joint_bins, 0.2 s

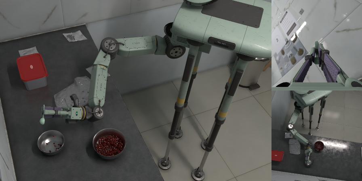R joints -31 98 -108 82 -29 -76 -16, 567 709 226, 57 64 52, 78 -21 -59, 8. Torso joints 581. Camera -44 1352 1325, 22 -62 -75, -93 -38 4

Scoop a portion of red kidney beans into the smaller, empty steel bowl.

127 127 127 125 123 127 130 13 128
